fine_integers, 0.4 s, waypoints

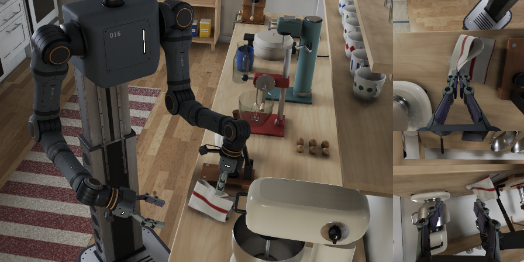R 447 -93 1005, 41 77 -48, -82 54 17, 70. L 459 132 1002, -4 -22 -98, -72 68 -12, 2. Camera 1395 -634 2078, -67 48 -57, 57 82 1
44663,-9290,100517,-9315,19628,7697,6957,45862,13171,100164,11731,-27653,2760,246

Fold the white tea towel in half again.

44677,-9328,100525,-9217,19596,7680,6957,47033,11560,99716,11645,-27605,3545,529
